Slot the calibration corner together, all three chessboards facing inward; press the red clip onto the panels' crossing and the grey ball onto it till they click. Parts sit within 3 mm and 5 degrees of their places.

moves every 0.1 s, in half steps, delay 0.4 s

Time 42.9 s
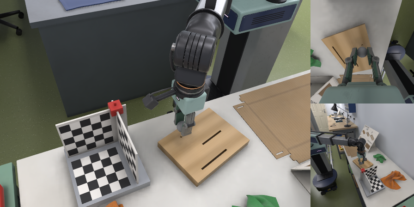C547 R520629358500600500459500591027e527572382

R400408490
R404416492
R404440492
R406466492
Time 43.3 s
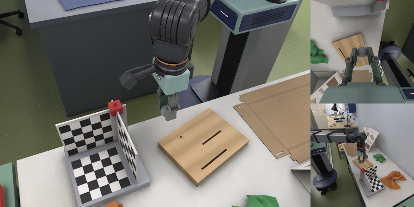C547 R506612357500600500459500591027e514557380

R420490492
R438506495
R464516497
R482522500
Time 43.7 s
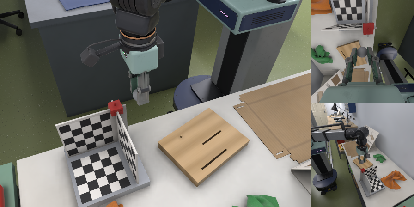C547 R490600356500600500459500591027e500548377

R494518500
R498512500
hold
hold
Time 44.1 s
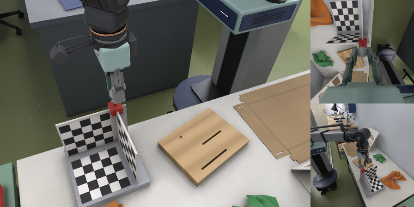C547 R481600355500600500459500591027e492549376

hold
R500504500
R502510500
R502514500
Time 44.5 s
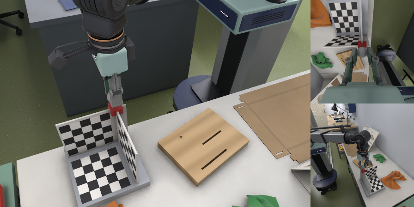C547 R480602355500600500459500591027e492550376

R502514500
R500510502
hold
hold
hold
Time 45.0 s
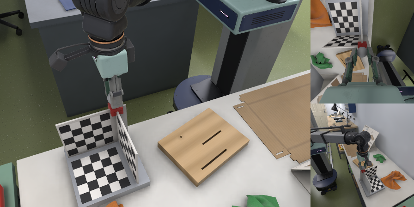C547 R481604355500600500459500591027e493552376

hold
R500504500
R500506500500500500512
hold
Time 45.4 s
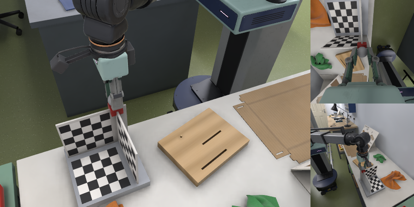C547 R480605355500600500459500591027e493552376

R500504498
hold
R500498500
R500484500
R500470500
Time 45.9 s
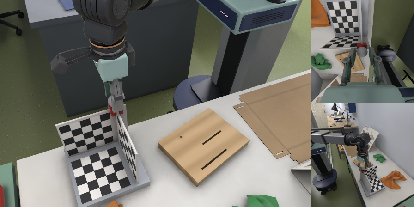C547 R480606355500600500459500591039e493553376

R500464500
R500470500500500500474
R500486500
R500500500
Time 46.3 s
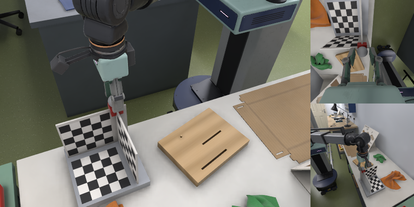C547 R480605355500600500459500591039e493553376

R500512500
R500520500
R500524500
R500528500
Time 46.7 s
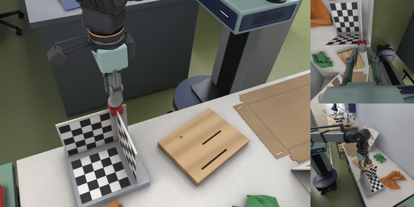C547 R480600355500600500459500591013e492548376

hold
hold
R500514500
R500502500
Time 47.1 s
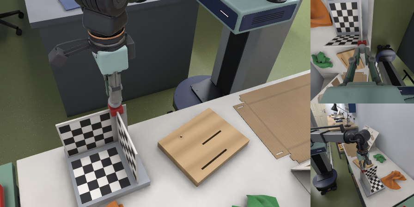C547 R481602355500600500459500591013e493550376

R500500500
hold
hold
R500484500500500500540
